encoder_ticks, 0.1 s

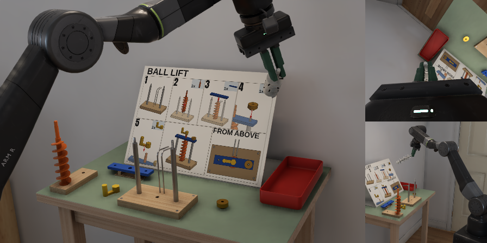R joints 10 52 17 -1 88 -65, 787 -196 311, 38 -9 -92, -75 55 -36, 8. Torso joints 346. Camera -67 -748 531, 68 67 -31, 69 -72 -5
2159,2636,2241,2033,3052,1307,8,346

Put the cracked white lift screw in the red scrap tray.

2185,2639,2318,2113,2945,1397,0,346
